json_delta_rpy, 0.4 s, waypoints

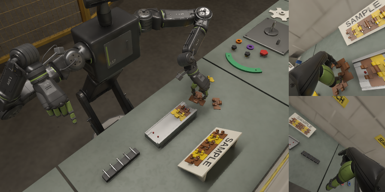R 297 -403 401, 0 0 -100, 100 0 0, 72, tips 15 -12 123, 15 106 124, 6 44 75, -10 40 66, -21 39 60. L 443 226 89, 0 0 -100, -97 -24 0, 22, tips 14 -22 124, 15 -72 125, 6 -45 63, -10 -42 56, -22 -42 51. Base. Camera 872 -555 1066, -49 45 -75, 70 72 -3

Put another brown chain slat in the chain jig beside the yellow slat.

{"right": {"position": {"x": -0.6, "y": 0.1, "z": 0.5}, "rotation": {"roll": 0.0, "pitch": -0.1, "yaw": 0.0}, "grip": 0.74, "thumb": {"thumb_x": -0.2, "thumb_y": 0.4, "thumb_z": 0.1}, "index": {"index_x": 0.2, "index_y": 0.1, "index_z": 0.4}, "middle": {"middle_x": 0.0, "middle_y": 0.0, "middle_z": -0.1}, "ring": {"ring_x": 0.0, "ring_y": 0.1, "ring_z": -0.1}, "little": {"little_x": 0.5, "little_y": -0.1, "little_z": 0.1}}, "left": {"position": {"x": -13.3, "y": -113.6, "z": 0.0}, "rotation": {"roll": -0.3, "pitch": 0.2, "yaw": -8.9}, "grip": 0.07, "thumb": {"thumb_x": 2.0, "thumb_y": -14.8, "thumb_z": -3.0}, "index": {"index_x": 1.6, "index_y": 14.0, "index_z": -3.0}, "middle": {"middle_x": 0.0, "middle_y": 0.4, "middle_z": 0.0}, "ring": {"ring_x": -0.2, "ring_y": -0.2, "ring_z": -0.1}, "little": {"little_x": 0.8, "little_y": 1.2, "little_z": 1.2}}, "base": {"forward": -0.3, "left": 0.0, "turn_left": 0.0}}
